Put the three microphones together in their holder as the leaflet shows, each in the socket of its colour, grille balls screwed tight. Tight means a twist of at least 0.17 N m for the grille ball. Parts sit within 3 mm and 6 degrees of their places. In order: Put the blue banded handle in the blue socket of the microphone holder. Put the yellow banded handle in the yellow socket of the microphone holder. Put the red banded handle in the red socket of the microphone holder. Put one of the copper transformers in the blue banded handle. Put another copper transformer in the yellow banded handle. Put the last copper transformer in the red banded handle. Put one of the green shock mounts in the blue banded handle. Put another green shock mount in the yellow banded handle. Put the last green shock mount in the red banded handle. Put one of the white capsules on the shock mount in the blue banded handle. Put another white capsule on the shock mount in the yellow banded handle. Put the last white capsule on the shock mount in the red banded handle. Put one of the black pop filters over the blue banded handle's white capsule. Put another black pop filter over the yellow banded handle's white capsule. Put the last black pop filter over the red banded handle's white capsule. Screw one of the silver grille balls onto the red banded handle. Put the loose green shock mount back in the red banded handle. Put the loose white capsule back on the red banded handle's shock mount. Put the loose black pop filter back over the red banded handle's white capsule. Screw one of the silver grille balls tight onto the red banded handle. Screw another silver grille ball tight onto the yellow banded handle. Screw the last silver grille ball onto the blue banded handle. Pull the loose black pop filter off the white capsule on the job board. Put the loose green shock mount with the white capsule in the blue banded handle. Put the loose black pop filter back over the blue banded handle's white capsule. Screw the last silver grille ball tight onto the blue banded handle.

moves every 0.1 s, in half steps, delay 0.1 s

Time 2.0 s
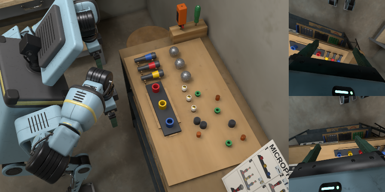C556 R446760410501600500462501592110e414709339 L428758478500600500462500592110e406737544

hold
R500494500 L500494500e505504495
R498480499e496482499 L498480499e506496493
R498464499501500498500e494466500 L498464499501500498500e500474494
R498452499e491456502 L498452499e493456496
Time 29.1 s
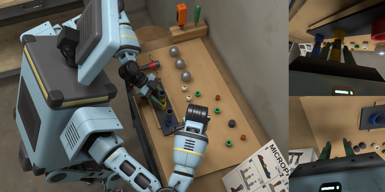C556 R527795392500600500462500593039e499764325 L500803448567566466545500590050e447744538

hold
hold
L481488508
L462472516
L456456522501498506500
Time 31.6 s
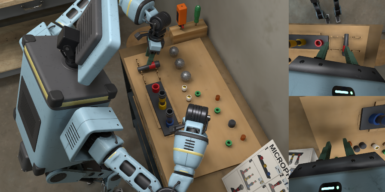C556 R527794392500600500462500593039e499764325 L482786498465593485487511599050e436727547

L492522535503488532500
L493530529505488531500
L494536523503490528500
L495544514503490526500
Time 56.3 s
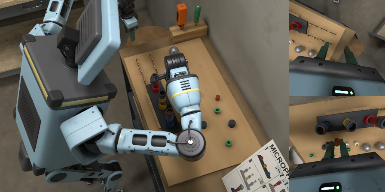C556 R508778442500600500462500593018e520741369 L463771522500600501454499589050e399717565

R457478548
R473490529
R489502513
R498504504
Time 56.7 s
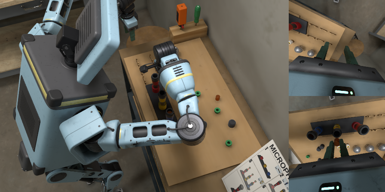C556 R502776450500600500462500593018e521739378 L463771522500600501454499589050e399716565

hold
R500502500
hold
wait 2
R490504495
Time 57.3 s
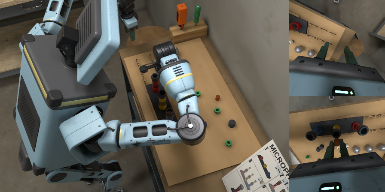C556 R502776450500600500462500593018e521739378 L463771522500600501454500589050e399716565

R483508492
R483512492
R486514495
R492514497
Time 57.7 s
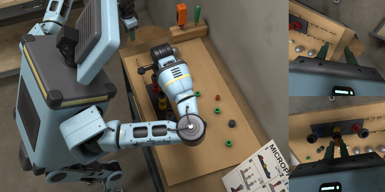C556 R499778448500600500462500593018e521740377 L463771522500600501454500589050e399716565

R498512500
R500512500
R500514500
R500518500
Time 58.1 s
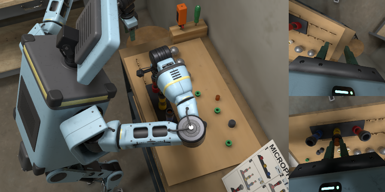C556 R498781448500600500462500593018e521742377 L463771522500600501454500589050e399716565

R500520500
R500514500
hold
hold
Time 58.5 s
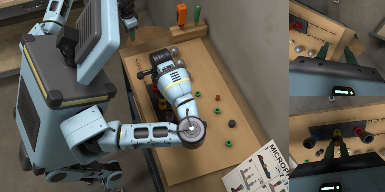C556 R498785448500600500462500593018e521744377 L463771522500600501454500589050e399716565

hold
R500500500500500500520
hold
hold
hold
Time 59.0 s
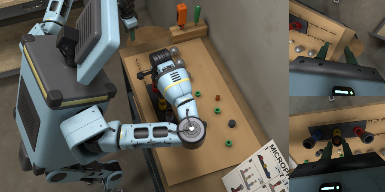C556 R498785448500600500462500593038e521744377 L463771522500600501454500589050e399716565

hold
hold
R516490504
R535486508
R561502510
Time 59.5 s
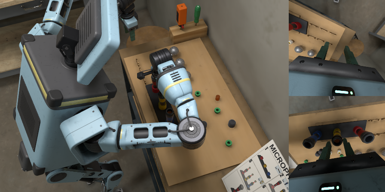C556 R500783449500600500462500593038e521743376 L463771522500600501454500589050e399716565

R585524512
R597536514
R599536514e502514504
R597534516e501510508
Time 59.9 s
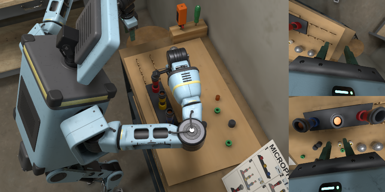C556 R519788451499600500462500593038e521747376 L463771522500600501454499589050e399717565

R597534516e500512516
R597532516e500512524
R599536516e499512530
R599534516
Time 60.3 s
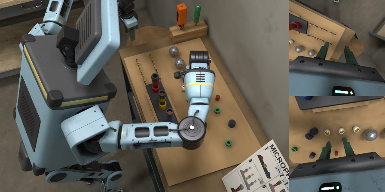C556 R540795454499600500462500593038e521749382 L463771522500600501454500589050e399717565

R597534516
R583532512
R567528511
R541520508
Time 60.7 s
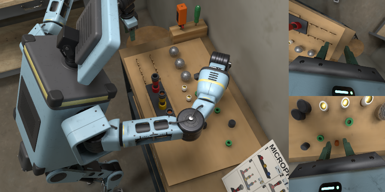C556 R560803457499600500463499593038e520752393 L463771522500600501454499589050e399717565

R518514504
R504508500
R500504502
hold
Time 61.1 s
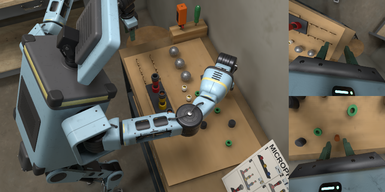C556 R563805458499600500462499593038e520753394 L463771522500600501454500589050e399717565

hold
R500500500
hold
R500502500
R498514500
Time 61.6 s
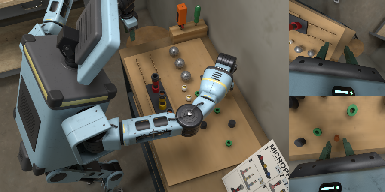C556 R563806458500600500463500593038e520753394 L463771522500600501454500589050e399717565

R498526500
R498530500
R498526500
R498516500
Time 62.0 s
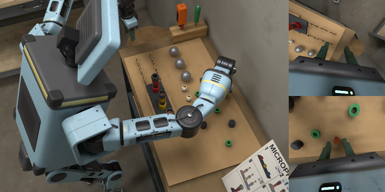C556 R563811458500600500463500593038e520756394 L463771522500600501454500589050e399717565

hold
hold
R500500500500500500462
hold
hold
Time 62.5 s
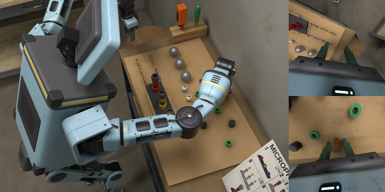C556 R563812458500600500463500593024e520756394 L463771522500600501454500589050e399717565

hold
R500498500
R500486500
R502468500
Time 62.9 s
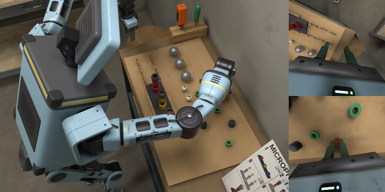C556 R563812458500600500463500593018e520756394 L463771522500600501454500589050e399717565

R502450500e502470500
R500442500e502464500
R500448500
R500462500
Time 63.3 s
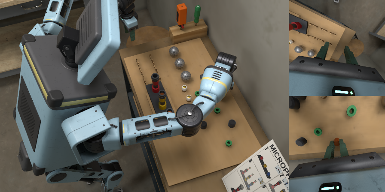C556 R563801458500600500462500593018e520750394 L463771522500600501454500589050e399717565

R500480500498500500500
hold
hold
R500500500
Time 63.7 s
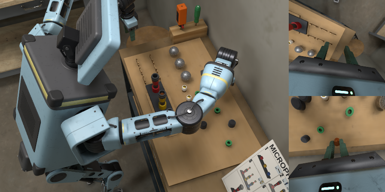C556 R563797458500600500462500593018e520748395 L463771522500600501454500589050e399717565

R496498502
R477492506
R453484511
R428476515
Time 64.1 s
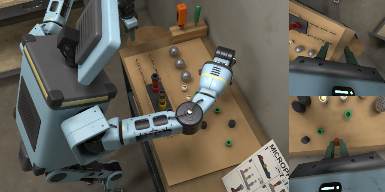C556 R558795459500600500462500593018e521748393 L463771522500600501454500589050e399717565

R410470519
R401468522
R401468522e500482500
R401468522e498480502
